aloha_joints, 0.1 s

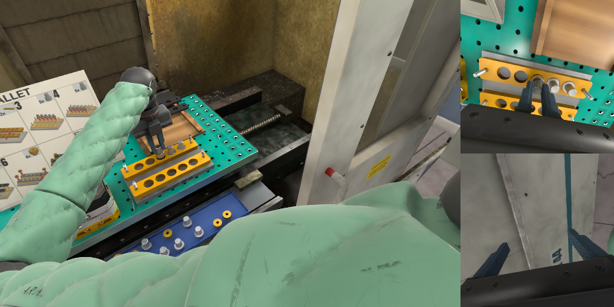R joints -28 53 -54 113 -69 -50 16, 240 -275 724, 81 8 -58, -57 -10 -81, 110. L joints 44 43 -51 97 59 -96 45, 779 288 1022, 0 0 -100, 8 -100 0, 16. Torso joints 931. Base. Camera 135 370 1568, 64 -32 -70, -49 -87 -4
[0.769, 0.751, -0.899, 1.689, 1.025, -1.677, 0.794, 0.15, -0.494, 0.918, -0.948, 1.973, -1.200, -0.881, 0.285, 1.00, 0.931, 0.000, 0.000, 0.000]

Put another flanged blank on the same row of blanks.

[0.763, 0.749, -0.901, 1.683, 1.020, -1.669, 0.791, 0.00, -0.494, 0.918, -0.948, 1.973, -1.200, -0.881, 0.285, 1.00, 0.931, 0.000, 0.000, 0.000]
